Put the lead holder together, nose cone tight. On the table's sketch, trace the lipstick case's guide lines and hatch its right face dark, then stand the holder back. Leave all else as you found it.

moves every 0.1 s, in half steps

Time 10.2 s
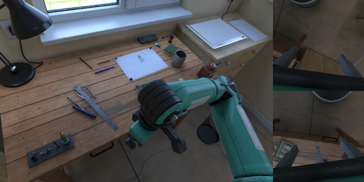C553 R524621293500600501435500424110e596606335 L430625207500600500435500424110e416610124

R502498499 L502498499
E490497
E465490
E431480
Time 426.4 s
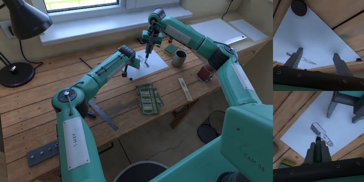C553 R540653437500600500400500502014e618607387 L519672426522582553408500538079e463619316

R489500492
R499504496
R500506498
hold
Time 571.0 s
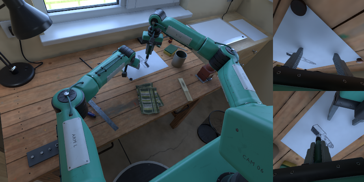C553 R542653436499600500400499502014e620608387 L519672426522582553408500538079e463619316

R513504508
R513504508
R509504505
hold
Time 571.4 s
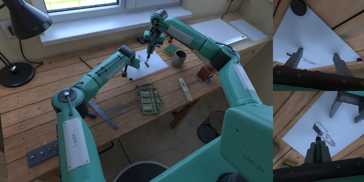C553 R543653437499600500400499502014e621608387 L519672426522582553408500538079e463619316

R502498500
R498492498
R487490490
R477492480
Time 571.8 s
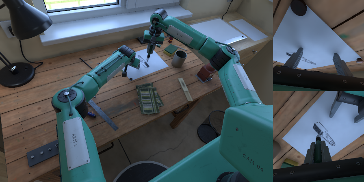C553 R543652437500600500400500502014e620608387 L519672426522582553408500538079e463619316

R480498483
R489502492
R496506497
R498506498
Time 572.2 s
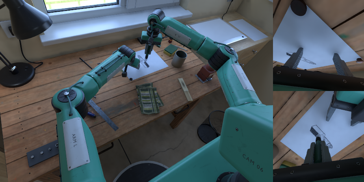C553 R540653435500600500400500502014e619608387 L519672426522582553408500538079e463619316

R500504498
R502502500
R505502505
R509502507
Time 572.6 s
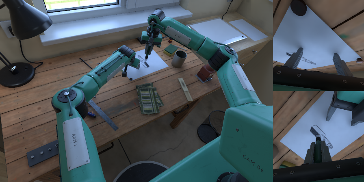C553 R540653435500600500400500502014e619608387 L519672426522582553408500538079e463619316

R513504508
R513504506
R511504508
R511504508
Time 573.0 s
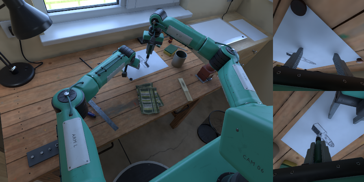C553 R542653437499600500400499502014e620608387 L519672426522582553408500538079e463619316

hold
hold
R502498500
R500494498
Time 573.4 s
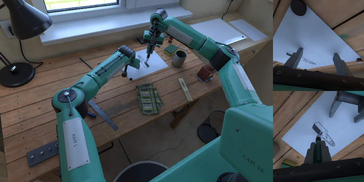C553 R543653437500600500400500502014e621608387 L519672426522582553408500538079e463619316

R488492488
R477492480
R480496483
R491502493
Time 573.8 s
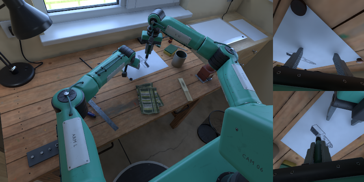C553 R540652435500600500400500502014e619608387 L519672426522582553408500538079e463619316

R496506497
R498506498
R500504498
R502504500
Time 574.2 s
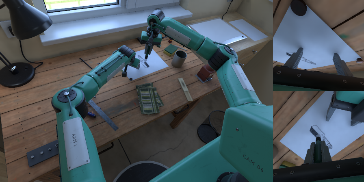C553 R540653435500600500400500502014e619608387 L519672426522582553408500538079e463619316

R508504503
R511504506
R513504508
R513504508
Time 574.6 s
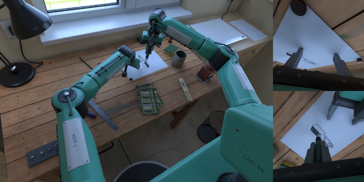C553 R541653436499600500400499502014e620608387 L519672426522582553408500538079e463619316

R513504508
R511504506
R510504503
hold
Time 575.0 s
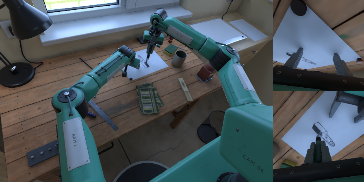C553 R543653437499600500400499502014e621608387 L519672426522582553408500538079e463619316

R502498500
R498492498
R485492490
R478494483
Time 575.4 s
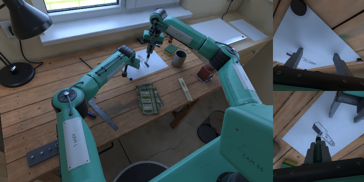C553 R542652437500600500400500502014e620608387 L519672426522582553408500538079e463619316

R482498485
R489500490
hold
hold
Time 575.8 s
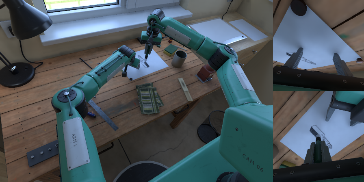C553 R540653435500600500400500502014e619608387 L519672426522582553408500538079e463619316

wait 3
R500502498
R500506498
hold
R502504500
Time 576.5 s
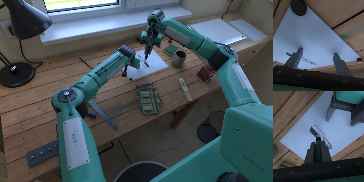C553 R540653435500600500400500502014e619608387 L519672426522582553408500538079e463619316

R507502505
R511502508
R513502508
R511502508
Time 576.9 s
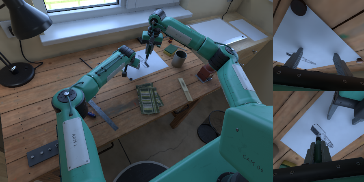C553 R541653436500600500400500502014e620608387 L519672426522582553408500538079e463619316

R511502508
R511502508
hold
R504502501
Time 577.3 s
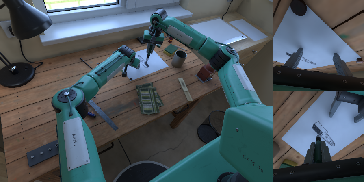C553 R543653437499600500400499502014e620608387 L519672426522582553408500538079e463619316

R502496498
R500490498
R487490490
R476492482
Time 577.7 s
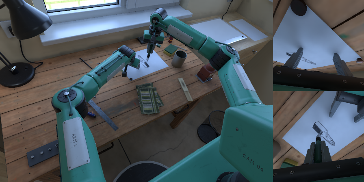C553 R542652437500600500400500502014e620607387 L519672426522582553408500538079e463619316

R480498485
R489502490
R497508495
R498508498
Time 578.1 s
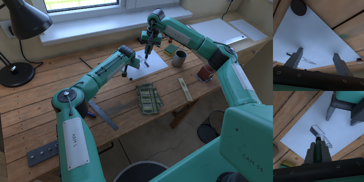C553 R540653435500600500400500502014e619608387 L519672426522582553408500538079e463619316

hold
R500504500
R506504503
R511504506
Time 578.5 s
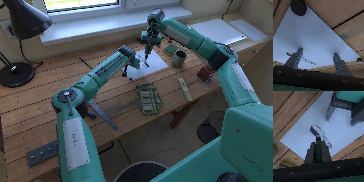C553 R540653435500600500400500502014e619608387 L519672426522582553408500538079e463619316

R513504508
R513504508
R513504508
R513504506
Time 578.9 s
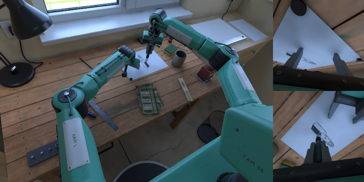C553 R542653437499600500400499502014e620608387 L519672426522582553408500538079e463619316

hold
R504502503
R502496500
R500492498
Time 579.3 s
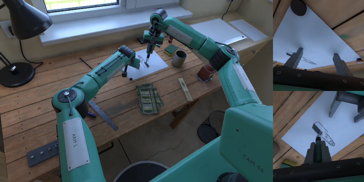C553 R543653437500600500400500502014e620608387 L519672426522582553408500538079e463619316

R487490490
R476492484
R480498487
R489502492
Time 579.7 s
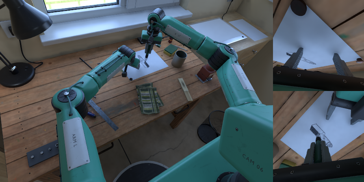C553 R540652436500600500400500502014e618607387 L519672426522582553408500538079e463619316

R497506495
R498508498
R502504498
R504502501
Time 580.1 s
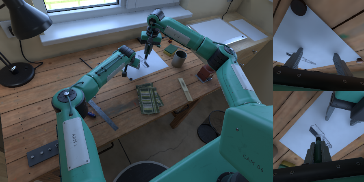C553 R539653435500600500400500502014e618608387 L519672426522582553408500538079e463619316

R508502503
R509502505
R511502508
R513502508
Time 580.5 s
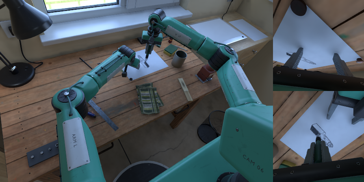C553 R541653436500600500400500502014e619608387 L519672426522582553408500538079e463619316

R513502506
R511502506
R507502505
hold
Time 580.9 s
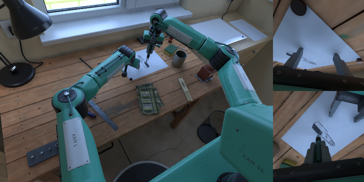C553 R543653438499600500400499502014e620608387 L519672426522582553408500538079e463619316

R502496498
R499490496
R487490490
R476494482
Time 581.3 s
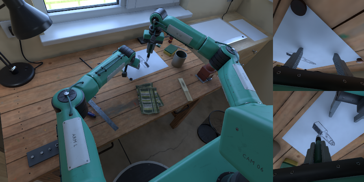C553 R542652437500600500400500502014e620607387 L519672426522582553408500538079e463619316

R480500485
R489502492
R496506497
R498506498
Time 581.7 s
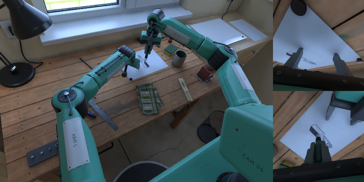C553 R540653435500600500400500502014e618608387 L519672426522582553408500538079e463619316

R500504498
R502502498
R506504503
R509504505
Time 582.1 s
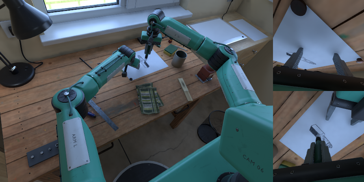C553 R540653436500600500400500502014e619608387 L519672426522582553408500538079e463619316

R513504508
R513504508
R513504508
R513504508
